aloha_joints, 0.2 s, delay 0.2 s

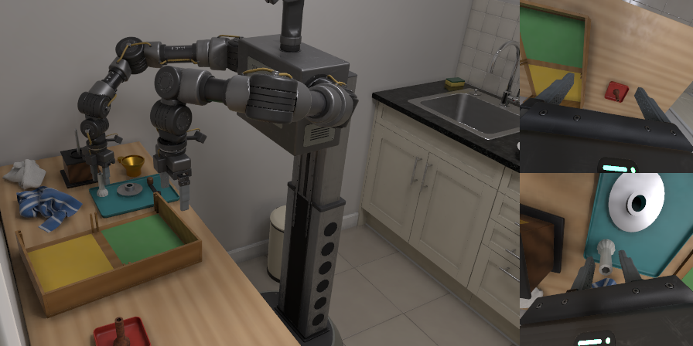R joints 89 37 -121 77 -58 6 104, 570 -370 66, 0 0 -100, -47 88 0, 44. L joints 113 29 -105 98 -84 20 157, 538 233 326, 0 0 -100, 0 100 0, 110. Torso joints 886. Base. Camera 957 1265 1010, -48 -73 -49, -85 52 5
[1.980, 0.514, -1.838, 1.711, -1.463, 0.343, 2.738, 1.00, 1.553, 0.640, -2.120, 1.349, -1.020, 0.100, 1.819, 0.40, 0.886, 0.000, 0.000, 0.000]

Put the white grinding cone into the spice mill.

[1.980, 0.514, -1.838, 1.710, -1.463, 0.343, 2.738, 1.00, 1.552, 0.639, -2.120, 1.346, -1.018, 0.100, 1.818, 0.03, 0.886, 0.000, 0.000, -0.001]
